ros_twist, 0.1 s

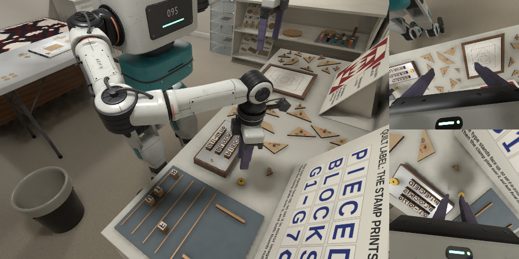R 515 -124 859, 0 0 -100, 65 -76 0, 33. L 339 340 1037, 0 0 -100, 0 100 0, 128. Base. Camera 691 -540 1387, -49 56 -67, 77 63 -4

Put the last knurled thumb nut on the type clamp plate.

right_twist: {linear: {x: 0.024, y: -0.051, z: 0.001}, angular: {x: 0.00, y: 0.00, z: 0.70}}
right_gripper: {position: 0.033}
left_twist: {linear: {x: 0.000, y: 0.000, z: 0.000}, angular: {x: 0.00, y: 0.00, z: 0.00}}
left_gripper: {position: 0.128}
cmd_vel: {linear: {x: 0.000, y: 0.000}, angular: {z: 0.00}}
